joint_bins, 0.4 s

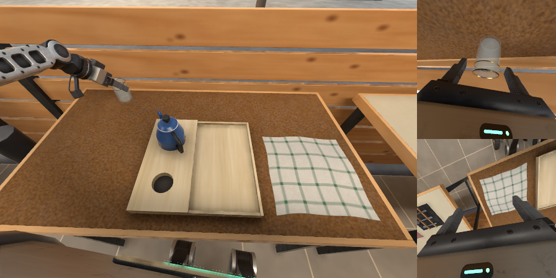R joints 19 126 -3 120 129 -88 22, 285 -369 302, 0 0 -100, 0 100 0, 110. L joints 82 58 -97 54 115 -44 -35, 622 459 81, 57 -21 -80, 34 94 0, 84. Torso joints 383. Base. Head 9 52. Camera 115 11 450, 61 9 -78, 15 -99 0

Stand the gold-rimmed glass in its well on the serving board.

128 128 128 128 128 128 128 255 110 101 140 87 140 128 105 196 128 128 128 128 128 128
